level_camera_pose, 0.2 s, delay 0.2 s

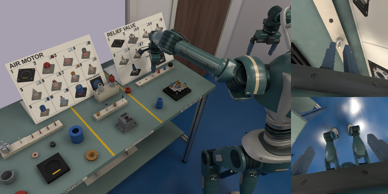R 623 678 1052, 0 100 0, 99 0 11, 110. L 89 857 1112, 0 100 0, -12 0 99, 17. Base. Camera 920, 4 70 72, 100 -5 0
R656669513500600500599500511110 L522714528500600500488500599017 B500500500

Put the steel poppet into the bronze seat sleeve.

L522717528
